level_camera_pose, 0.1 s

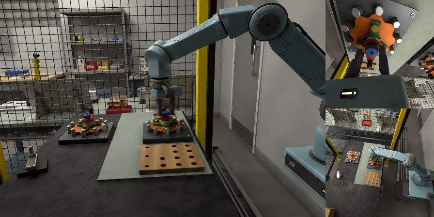R -11 235 790, 0 100 0, -86 0 -51, 38. Base. Camera 318, -1 27 96, 100 3 0
R497559448500600500414500449038 B500500500

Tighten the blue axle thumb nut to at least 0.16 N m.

R498559447500600500433500426038
